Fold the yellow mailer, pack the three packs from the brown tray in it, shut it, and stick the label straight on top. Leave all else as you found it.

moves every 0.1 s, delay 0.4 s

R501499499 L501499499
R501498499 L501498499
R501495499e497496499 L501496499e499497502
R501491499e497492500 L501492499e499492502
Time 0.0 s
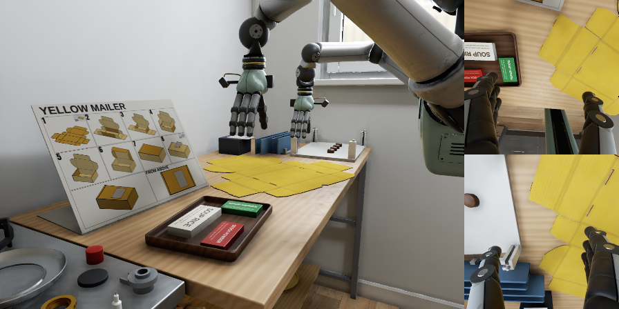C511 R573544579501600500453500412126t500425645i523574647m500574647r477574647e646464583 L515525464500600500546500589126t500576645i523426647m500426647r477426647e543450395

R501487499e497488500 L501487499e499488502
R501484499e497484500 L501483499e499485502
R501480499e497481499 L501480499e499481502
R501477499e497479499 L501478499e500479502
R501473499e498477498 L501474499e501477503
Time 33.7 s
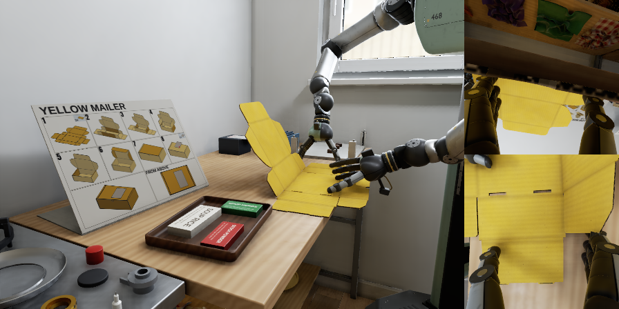C511 R584569550488595469406500535126t500424645i523575646m500574647r477575646e613459633 L578568490418542538464514408126t500576645i523425646m500426647r477426647e657487409

R511494494508477499500
R504498495511477503500 Lt500495502
R499500496513478506500i500498501
R497501496513479507500 Lt500495501
R495502495513479508500
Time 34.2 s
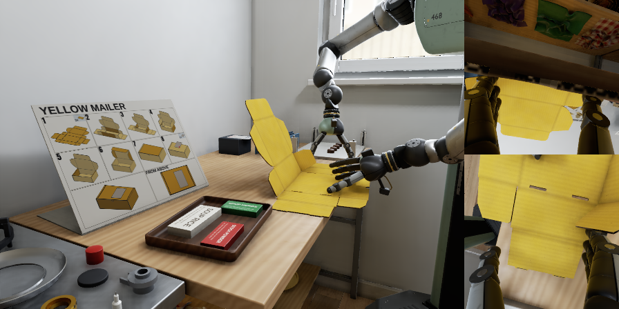C511 R594564547498597477400499504126t500424645i523575646m500574647r477574646e609461629 L578568490418542538464514408126t500576645i523426646m500426647r477426647e657487409

R492500491513479507500i500499500e479513467
R490497485512478505500e476510462
R487496479510479504500e474505460
R485496476508481503500i500502499e471496459
R482497476506485502500e471488462 Li500518505
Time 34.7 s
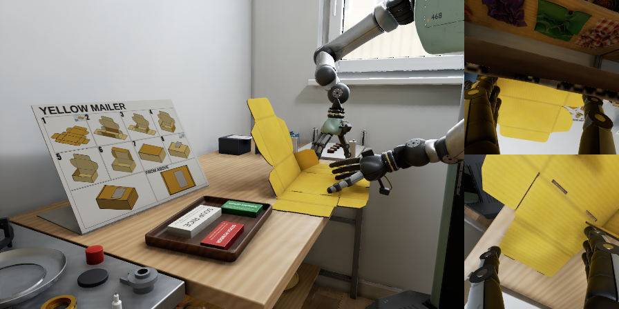C511 R591564545491600498408491463126t500424645i523572647m500574647r477574646e600468615 L578568490418542538464513408126t500576645i523426646m500426647r477426647e657487409

R479499479504488501500i500503499e477486468
R475502485502491500500e486490480
R474505491500494499500e493494490
R483504497
Rr500502499
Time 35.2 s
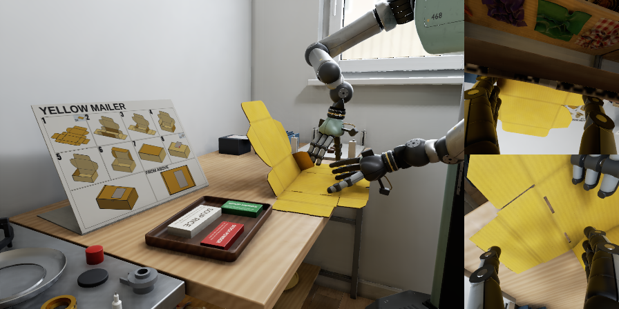C511 R582562533485599507425493434126t500424645i523573647m500573647r477573647e586465596 L578568490418542538464513408126t500576645i523426646m500426647r477426647e657487409

hold
hold
Li500518506
Rr500502500
hold
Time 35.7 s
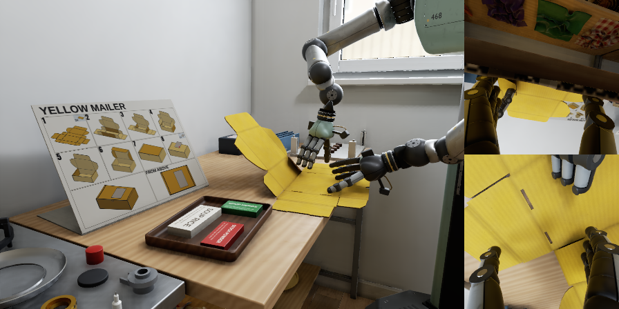C511 R575564531485599507429494430126t500424645i523574646m500574647r477573647e584463593 L578568490418542538464514408126t500576645i523426646m500426647r477426647e657487409

R500500500
hold
Rr500500499 Lt500495502i500519505
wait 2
R499501500 Lt500495503
R499502500
Rr500499500
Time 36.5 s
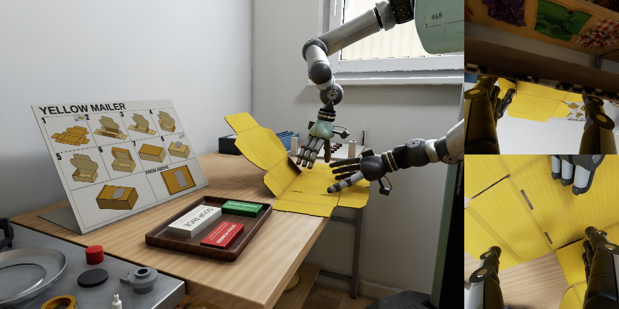C511 R575564531485599506428494430126t500424645i523574646m500574647r477575646e584464593 L578568490418542538464514408126t500576645i523426647m500426647r477426647e657487409

Rr500499501
R500500501 Lt500495502
hold
Lt500495501
R499500500 B500501499
B500502498
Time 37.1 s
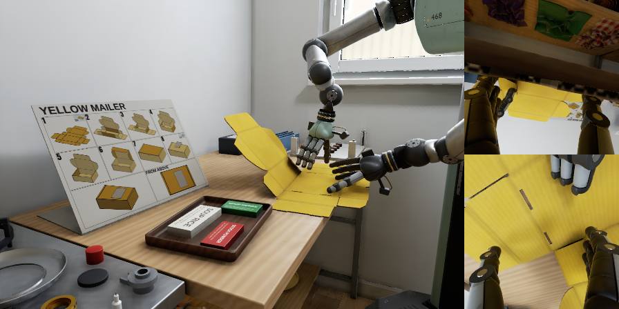C511 R575564531485599506428494430126t500424645i523574646m500574647r477575646e584464593 L578568490418542538464514408126t500575646i523426647m500426647r477426647e657487409

R498500499500499500500r500499500 L501510498 B499502497
R498500499 L501510498497499500500 B499503496
R498500499500499499500 L501510498497498500500 B499504494
R497500499 L501510498 B499505493
R495500498500498500500 L501510498496498499500 B499506492
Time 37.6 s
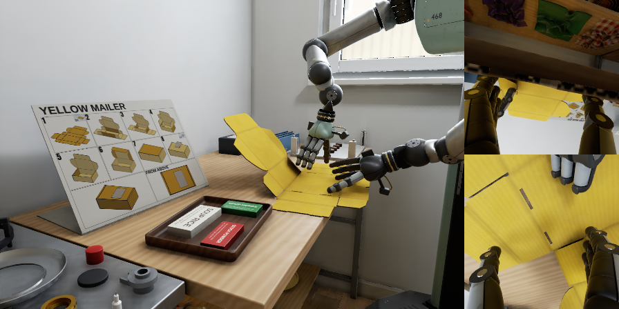C511 R575564531485599506428494430126t500424645i523574646m500574647r477574647e585464594 L578568490418542538464514408126t500576645i523426647m500426647r477426647e656487409

R495500498 L500510498496497499500 B499507491
R495499498500498500500 L500510497 B499508490
R495499498500497500500 L500510497497497500500 B499509488
R494500497 L500510497497497500500t500496502 B499509487
R494500497500498500500 L499510497496497500500 B498509487
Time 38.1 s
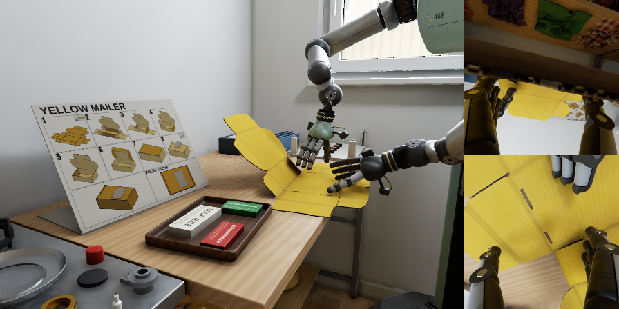C511 R575564531486599506429494430126t500424645i523574646m500574647r477573647e588463593 L578568490418542538464514408126t500575645i523426647m500426647r477426647e655488408

R493500498500497500500r500501500 L498510496496497499500 B498510486
R493500498500497500500 L498510496496496499500 B498511485
R492500497500497500500 L498510496496496500500i500516505 B498512484
R492500496500497500500 L498510496497496500500 B498513483
R492500496500496500500 L498510496497496500500 B498514482
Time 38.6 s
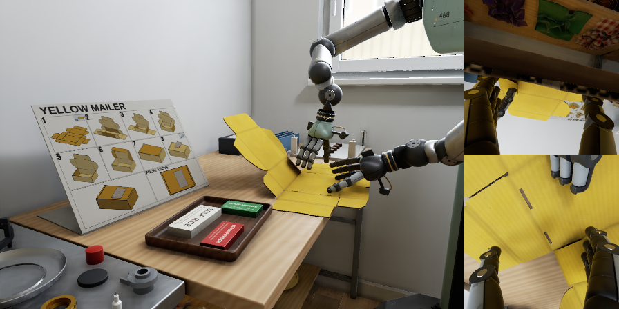C511 R575564531486599506429494430126t500424645i523574646m500574647r477573647e594463593 L579568490418542539464514408126t500575645i523427647m500426647r477426647e653488406

R491500496500496500500 L498510496496496500500t500497501 B498514481
R491500496500496500500 L498510496496496500500 B498514481
R490500496500496500500 L497510496496495500500i500515505 B498515481
R490500497500496500500 L497510496496495500500 B498515480
R490499496500496500500 L497510496497495500500 B498515479
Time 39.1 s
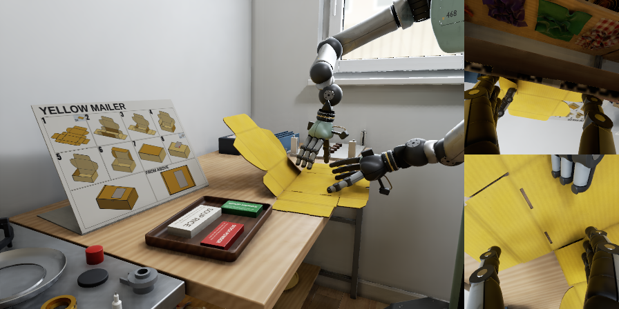C511 R575564531486599506429494430126t500424645i523574646m500574647r477574647e602462591 L579568490418542539464514408126t500575645i523427647m500426647r477426647e650490404

R489500497500496500500 L497510496496495500500t500498501 B497516478
R489500496500496500500 L496510496496495500500 B497516478
R490500496500496500500 L497510496496495500500 B497516478
R490500496500496500500 L496510496496495500500i500514504 B498517478
R489500496500495500500 L496510496496495500500i500513504 B498517477
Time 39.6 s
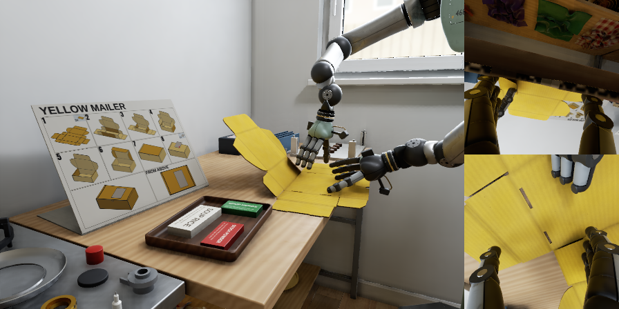C511 R574564531486599506429494430126t500424645i523574646m500574647r477574647e610462588 L579568490418542538464514408126t500575645i523427647m500426647r477426647e646491402

R489500495500495500500 L496510495496494500500 B497517477
R489500496500496500500 L496510496496494500500t500497501 B497517477
R489500496500496500500 L496510496496495500500t500498501i500512504 B498517477
R489500496500495500500 L496510496496495500500e501505512 B498517477
R489500496500495500500 L496510496496494501500i500511503e501505513 B497517478
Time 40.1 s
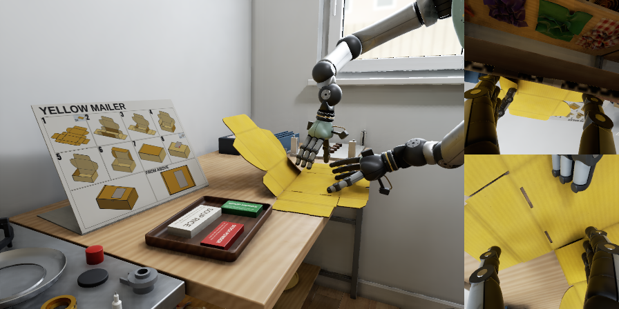C511 R575564531486599506429494430126t500424645i523574646m500574647r477574647e619461584 L579568490418543539464514408126t500576645i523428648m500426647r477426647e642493400

R489500496500496500500 L496510496496494501500 B497517478
R489500496500496500500 L496510496496495500500i500511503 B497516478
R490500496500496500500 L496510496496495500500i500511503 B498516478
R490500497500496500500 L496510496496495500500i500510503 B498516478
R489501496500496500500 L496510496496495500500 B497516478
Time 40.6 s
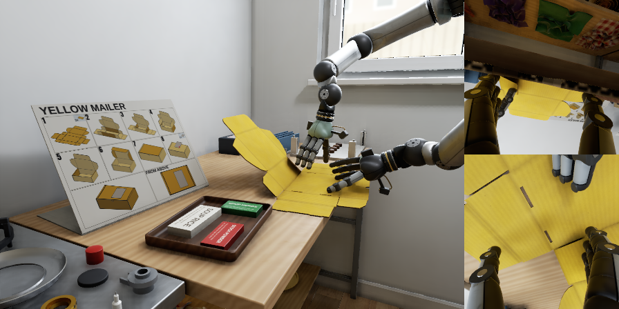C511 R575564531486599506429494430126t500424645i523574646m500574647r477574647e626461578 L579568490418542539464514408126t500575645i523427647m500426647r477426647e637494399

R489501496500496500500e493496491 L496510496496495501500i500509503 B497516479
R491500496500496500500 L496510497496495501500 B498515480
R491499496500496500500 L496510497496495500500i500508503 B498515480
R491500497500496500500 L496510497496495500500 B498514480
R491500498500496500500 L496510497496496500500 B498514481
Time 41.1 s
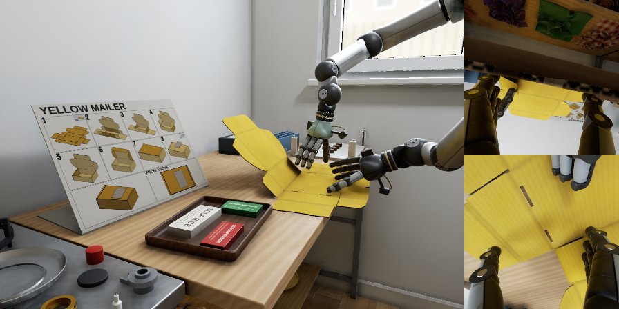C511 R575564531486599506428494431126t500424645i523574646m500574647r477574647e633460572 L579568490418543539464514408126t500576645i523428647m500426647r477426647e633495398

R491501498500496500500 L497510498496496501500 B498513483
R491501497500497500500 L497510498496496501500i500507503 B498513483
R492500497500497500500 L497510498496496500500t500498500 B498512484
R493500498500497500500 L497510498496496500500i500506503 B498511484
R493500498500497500500 L497510498496496501500 B498510485
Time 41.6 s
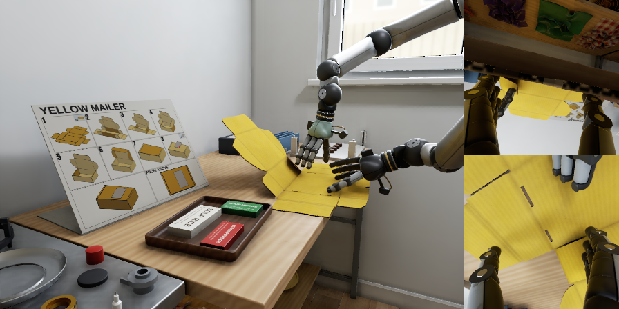C511 R575564532486599506429494430126t500424645i523574646m500574647r477574647e638459566 L579568490418543539464514408126t500576645i523428647m500426647r477426647e629496398

R493500498500498500500 L497510499496496501500i500506502 B498510486
R494500499500498500500 L498510500496497500500t500497501 B498510488
R495500498500498500500 L498510499496497500500i500505502 B499508489
R495500498500498500500 L499510498496497501500 B499507490
R495501499500498500500 L499510499t500497502i500505502 B499507491
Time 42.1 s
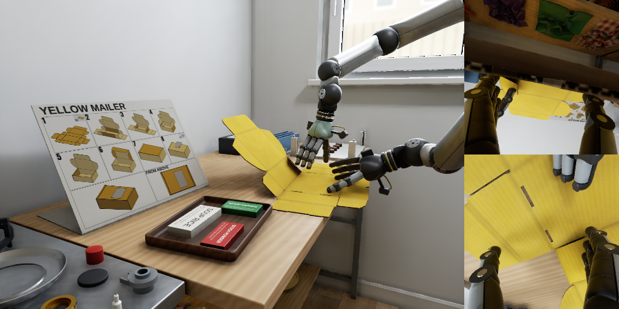C511 R575564532486599506428494430126t500424645i523574646m500574647r477574647e641459560 L579568490418543539464514408126t500576644i523427648m500426647r477426647e627497398

R496501500500498500500 L499509500496498500500 B499506492
R497500499 L499509500496498500500i500505501 B499505493
R497500499500499500500 L499510500i500504501 B499504494
R498500500 B499504495
R499500500 L500510500496499501500 B500503497
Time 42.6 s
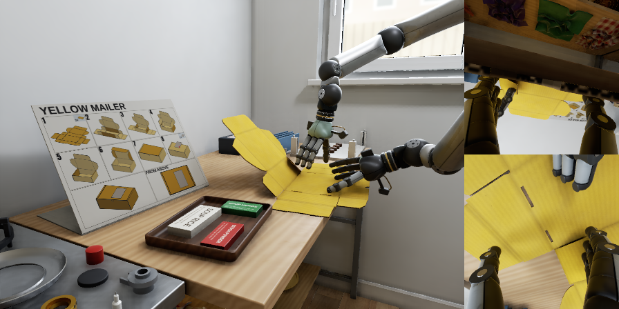C511 R575564532486599506428494430126t500424645i523574646m500574647r477574647e643459557 L579568490418543539464514408126t500576645i523427647m500426647r477426647e625498398

R499500500 Li500503501 B500502498
L500509500496499500500i500503501
Rr500500499 Lt500497501
Lt500497501
Li500503502
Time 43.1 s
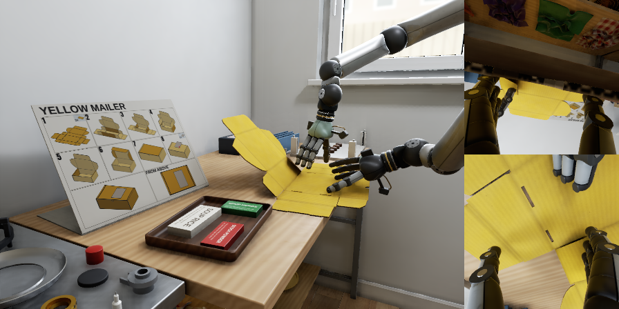C511 R575564531486599507428494431126t500424645i523574646m500574647r477574647e644459555 L579568490418542539464514408126t500576645i523427647m500426647r477426647e624498398

hold
hold
R511481498501501503500 Lt500501500i500500499m500497499r500498499
R522461495502502506500r500501500 Lt500505497i500496497m500494496r500494496
R523451496501504507500r500501501 Lt500510493i500490494m500491494r500491494
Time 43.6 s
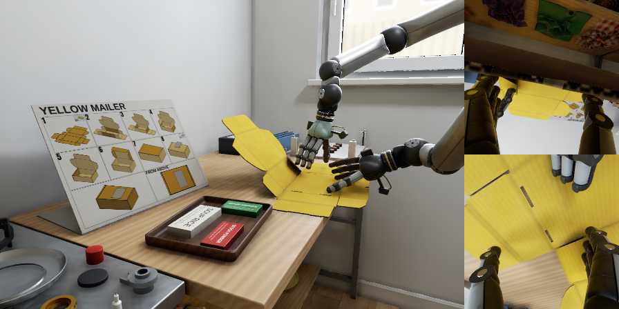C511 R575564531486599507428494431126t500424645i523574646m500574647r477574646e644459555 L579568490418543538464514408126t500575645i523426647m500426647r477426647e624498398

R519454501501505504500r500500501 L500507499496500500500t500515490i500485491m500489493r500489493
R512471518502506502500 L498497494494501496500t500520485i500479487m500488492r500488492
R507490533504507502500e513490516 L495485488491501491500t500522482i500476483m500488492r500488492
R505499536504506502500 L486481486490501487500t500515488i500479485m500487492r500487492e486486465
R505499530503504502500 L480487485490502485500t500511491i500488492m500487491r500487491e500495464
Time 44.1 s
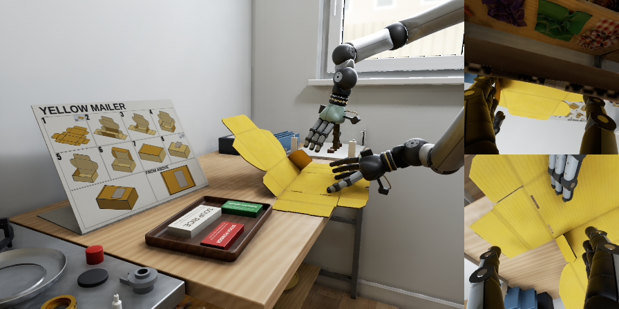C511 R583545530478597510425489434126t500424645i523574646m500574647r477575646e652452568 L578568490418543537465513407126t500581641i523422643m500418642r477418642e624498398

R506500528503504502500 L477490483490502484500t500505497i500491495r500491494e511503469
R504505525503504501500 L476491483490502484500i500496497e515507481
R500511522504503501500 L474491483490502484500
R498515521504503501500 L473492483490502483500
R495522520505504501500 L467497485490505482500
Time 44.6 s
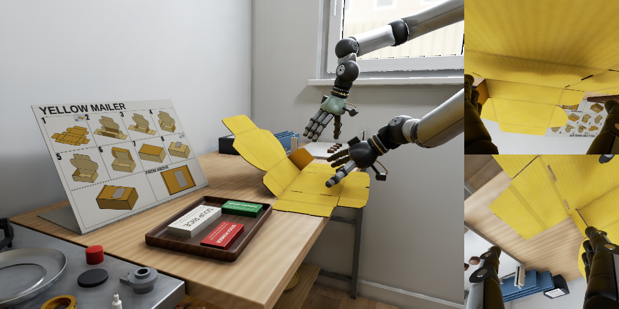C511 R586543548475595518419490442126t500424645i523574646m500574647r477574647e660449576 L570563483432567530464505407126t500602625i523398629m500400630r477400630e621494382

R491530520506505501500 L461503489491510481500
R489532513504503501500 L464508495494513482500
R487529504502501501500 L468510501497514485500e473480546
R486526498 L471510503498514488500e473475544
R490520496 L482509502499509492500e480478533
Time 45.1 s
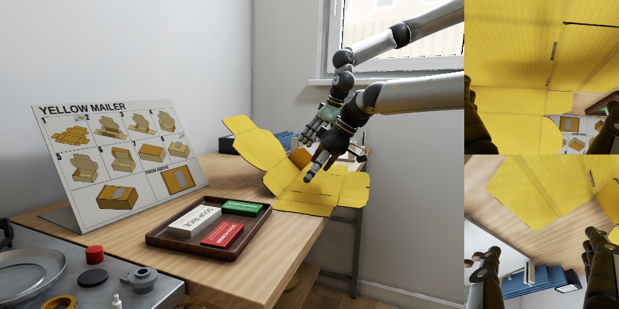C511 R584554560476593528415494447126t500424645i523574646m500574647r477574647e659453574 L553561475459589520456500410126t500603625i523398629m500399630r477397628e625498391

R497514496 L493509500500503497500
R501510497 L499510499
R501509497 L500509499
R500506498 L500506499
R501503499 L500503499
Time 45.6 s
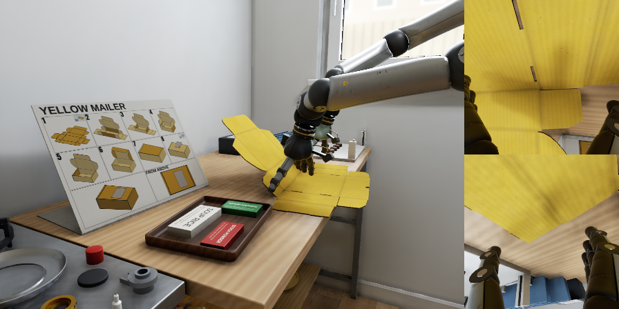C511 R577567561476593529415495448126t500424645i523574646m500574647r477574647e654460566 L541568476481596523441507420126t500603625i523398629m500399630r477397628e614489408

hold
hold
hold
hold
R501498499
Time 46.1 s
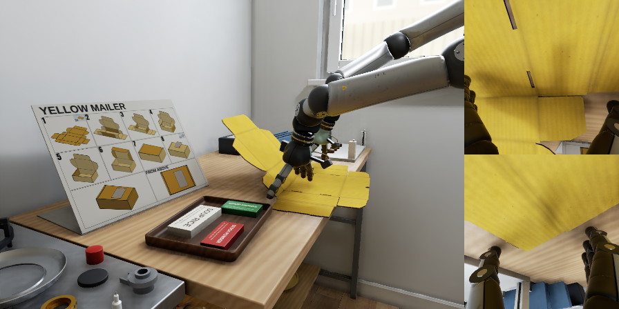C511 R578570560476592529415494448126t500424645i523574646m500574647r477574647e654462565 L540571476481595523441507420126t500603625i523398629m500399630r477397628e614488409

hold
R501498499
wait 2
R502498498503500499500 L502502499502500499500
R503497497505501498500 L503504498504500499500
R504497496504501498500 L504503497503500499500
R506498496 L506500496
R508499494 L507498495
R512499492500501500500e500500500 L508499494500502500500
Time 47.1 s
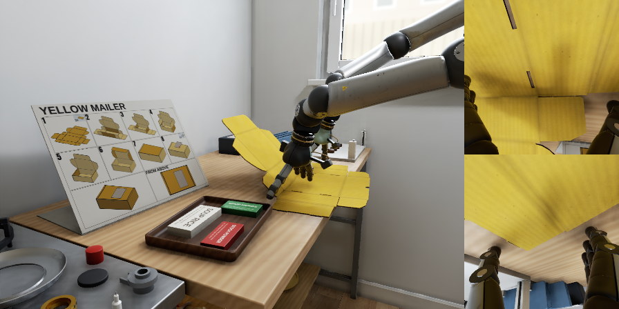C511 R578570560477592532415497448126t500424645i523574646m500574647r477574647e653462563 L540572476481595524441509420126t500603625i523398629m500399630r477397628e614489409

R514499488500502500500 L508499492
R516499486500503500500 L509499489501502500500
R518500485500503500500i500499500 L510499488501503500500
R519500485500503500500 L510500488500503500500
R519500485500503500500i500498501 L509499489500503500500
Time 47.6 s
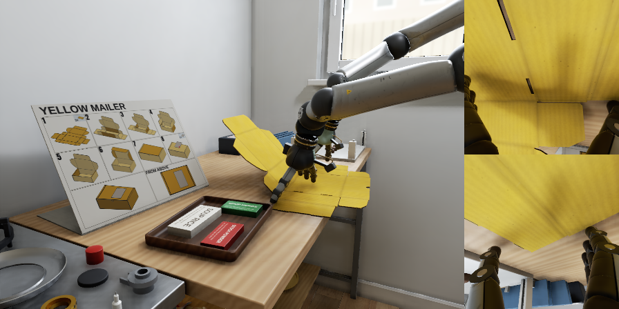C511 R582569557478591534414499449126t500424645i523575646m500574647r477574647e653462564 L543572474482595526440511421126t500603625i523398629m500399630r477397628e616491405

R517500486 L510499490500503500500
R514500487500502499500 L508500491500502500500
R512500489500502499500 L507500493500502499500
hold
R503500498 L502500498t500499500
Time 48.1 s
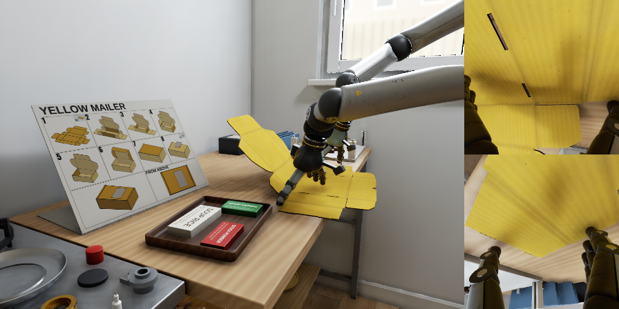C511 R591569549480591535411498454126t500424645i523575646m500574647r477574647e656464565 L548572468484595527436511424126t500603625i523398629m500399630r477397628e620494398

Ri500497501
hold
R499499501i500496501
R490495507500497500500i500496502e494493499
R478492514499494500500e493488501
R471493518498492501500i500500501e493489501
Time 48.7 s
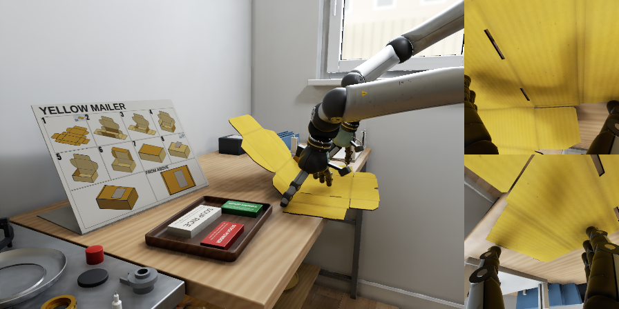C511 R595569546481592535410498456126t500424645i523575646m500574647r477574647e657465565 L550572466485595527434511426126t500602625i523398629m500399630r477397628e620495396

R471497518498492501500i500501499
R481501512499495501500i500502499 L501499499
R493505504
R499507500
R500506500
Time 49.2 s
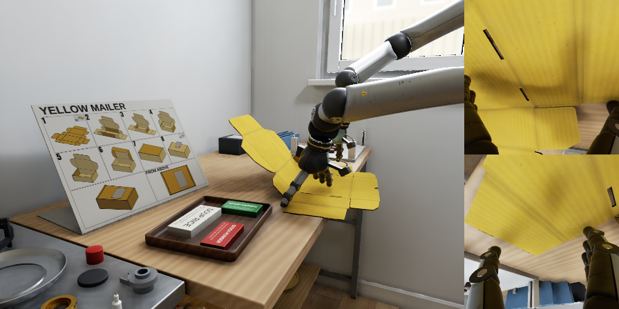C511 R585567552477592532415497448126t500424645i523573648m500574647r477574647e654461566 L550572466485595527434511426126t500602625i523398629m500399630r477397628e620495396

R500503500
Lt500501500
R501500500
hold
hold
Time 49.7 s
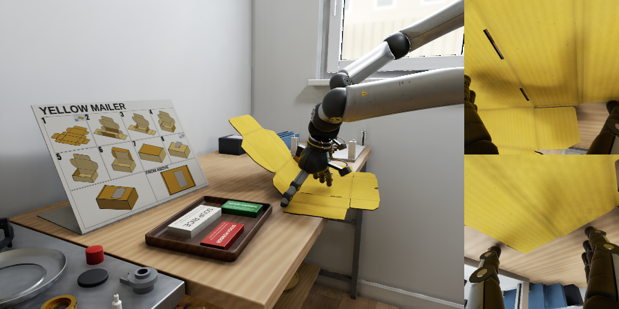C511 R581570554476592530416496446126t500424645i523574647m500574647r477574647e654462564 L550572466485595527434511426126t500602625i523398629m500399630r477397628e620495396

Ri500499500 Lt500499500
R501500498
R504501491
R507501484 L501500499
R509501485i500498501 L502500498501501500500
R510501489500502500500 L502500497501502500500
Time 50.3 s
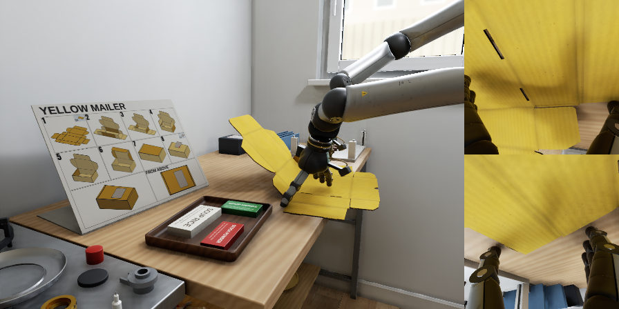C511 R581570554476592530416496446126t500424645i523575646m500574647r477574647e654462564 L550572466485595527434511426126t500603625i523398629m500399630r477397628e620495396

R511501490500503500500 L502500495500502500500
R513501489500503499500t500501501 L503500494500503500500
R514501488500503499500i500497501 L503500494501504500500
R514501488500504500500t500502501 L503499494501504499500
R514501488500504500500 L503499494500503499500
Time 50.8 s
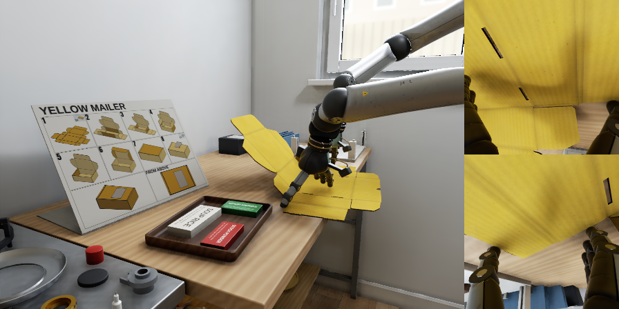C511 R585571548476592531415495448126t500423644i523575646m500574647r477574647e654464564 L550572464485595528432510427126t500602625i523398629m500399630r477397628e620495395

R514501488500503499500t500503501 L502500494500503500500
R512502490500503499500i500497501 L502500495501503500500
R510501491t500503501i500496502e497502495 L502499496501503499500
R506501494500501500500
R503501497 Lt500501500
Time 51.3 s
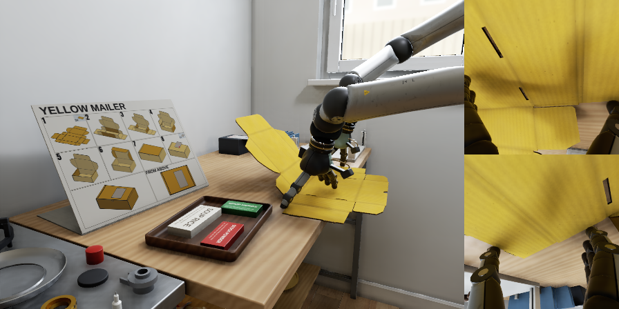C511 R591570543478592532412495454126t500423645i523575646m500574647r477574647e656466564 L551572461487595529427510432126t500602625i523398629m500399630r477397628e620495393

Ri500495502 L501500500
hold
hold
Lt500499501
Ri500494502 L501499500
L500500501
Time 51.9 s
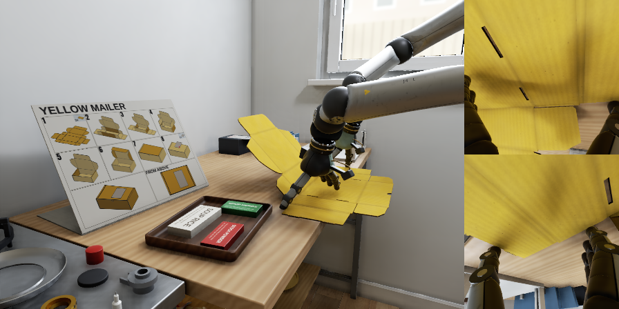C511 R594570541479592533411495456126t500424645i523575646m500574647r477574647e656466563 L551572460488595529425511434126t500604624i523398629m500399630r477397628e620494392

Lt500498501
Rt500503502i500494502 L501499500
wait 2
R511487496 L501494501499498500500t500499501
R521475492499499501500i500494502 L502489502498496499500
R534480484497498504500t500501500i500499501 L504490502497493498500
R547493475496497505500t500499499i500503499e522502517 L506495502495491498500t500501500
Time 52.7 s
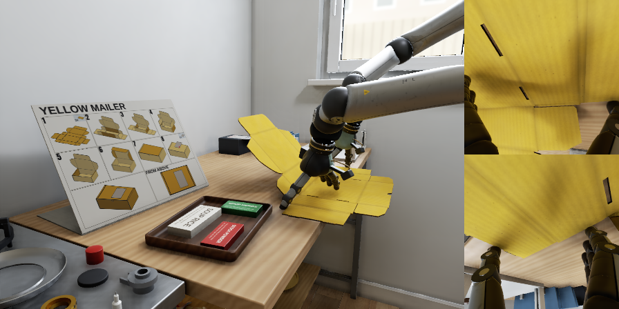C511 R593570541479592533410495456126t500424645i523574646m500574647r477574647e656466563 L551572461488595529425511434126t500602625i523398629m500399630r477397628e620494392

R552499471496497505500i500504499e521505513 L507498502494491498500
R551500470496497505500t500498499 L506498502494490497500
R550501470496497505500i500502499 L505499502494490497500
R548501468497496504500 L506499502494491497500
R539504460501494505500 L507499502494490497500
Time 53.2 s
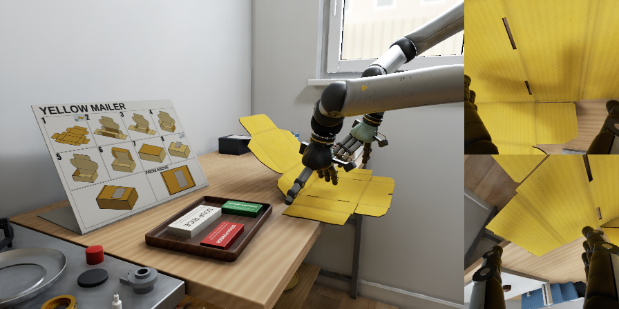C511 R613563530471592527413487452126t500426646i523572648m500574647r477574647e666466572 L553569462488597521435508424126t500603625i523398629m500399630r477397628e620495396

R527507452506492506500 L506499502494490498500
R516507452508491506500 L505500500495492498500
R511506457508492506500e524551458 L504499500496493498500
R512509460508494506500e518535466 L504499501496494498500
R513518462507495504500e489516467 L504502501497496499500
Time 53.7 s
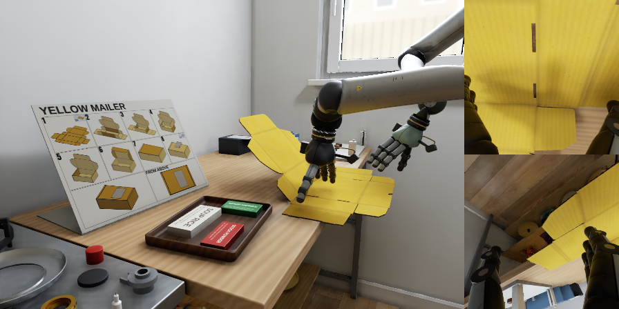C511 R635565510460589523420479444126t500425645i523574647m500574647r477574647e673480567 L556569463490599507451502413126t500603625i523398629m500399630r477397628e620494404

R510529462505495503500e466506460 L502506500
R503541472503497502500e448493457
R497545485e446484459
R496530496500500500500
R500510501
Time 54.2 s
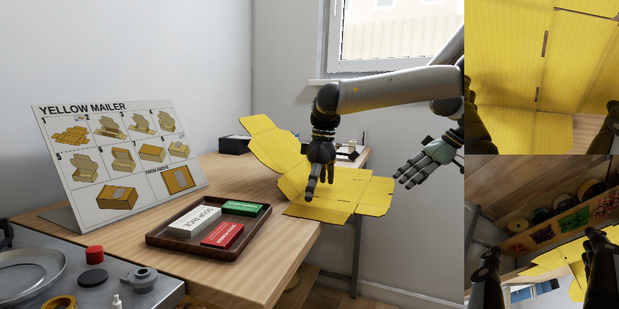C511 R641574488450582528430480432126t500425645i523574647m500574647r477574647e673496545 L558571463493600501459498409126t500603625i523398629m500399630r477397628e620493408

hold
hold
R501499500
hold
hold
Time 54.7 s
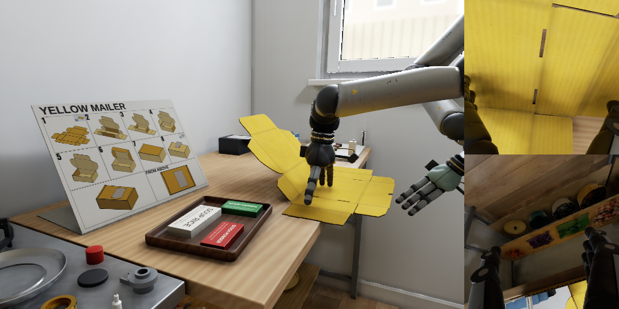C511 R639587484449581529430480431126t500425645i523574647m500574647r477574647e659492534 L557571463493600501459498409126t500603625i523398629m500399630r477397628e620494407

R500499499
hold
R501500500
hold
hold
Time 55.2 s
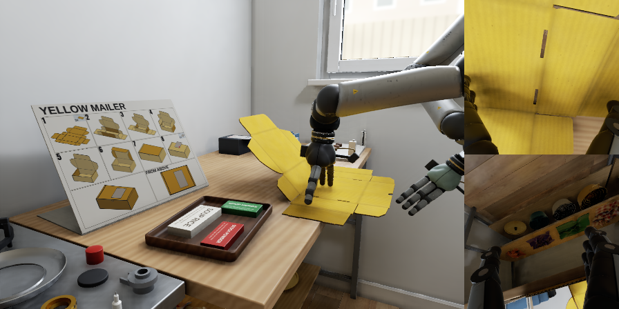C511 R639587484449581529430480431126t500425645i523574647m500574647r477574647e658492534 L557571463493600501459498409126t500603625i523398629m500399630r477397628e620494407

L501502500
L501507500
L501508499
L501506499
L502506499
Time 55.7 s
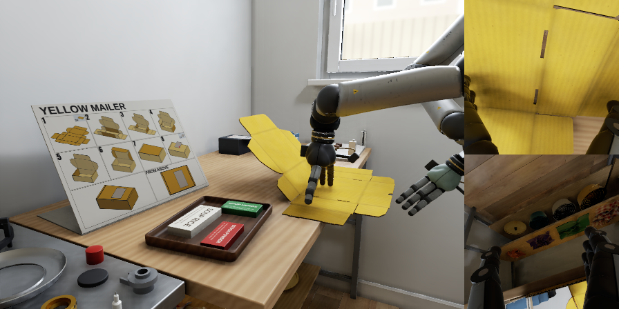C511 R639587484449581529430480431126t500425645i523574647m500574647r477574647e658492534 L557572463493600501459498409126t500603625i523398629m500399630r477397628e620493407

L502507500
L502508500m500498499
L502508500
L502508500i500501501
Lt500499500
